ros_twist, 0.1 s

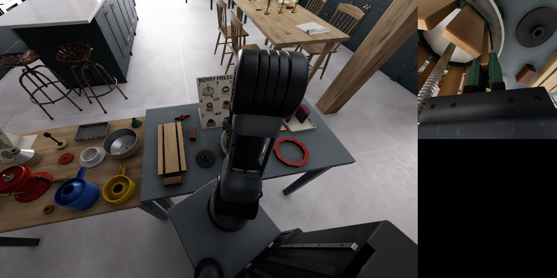R 298 -206 933, 0 0 -100, 5 100 0, 9. Base. Camera 0 127 1522, 48 -31 -82, -55 -84 0

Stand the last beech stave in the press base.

twist: {linear: {x: 0.000, y: 0.000, z: 0.000}, angular: {x: 0.00, y: 0.00, z: 0.00}}
gripper: {position: 0.020}
cmd_vel: {linear: {x: 0.000, y: 0.000}, angular: {z: 0.00}}
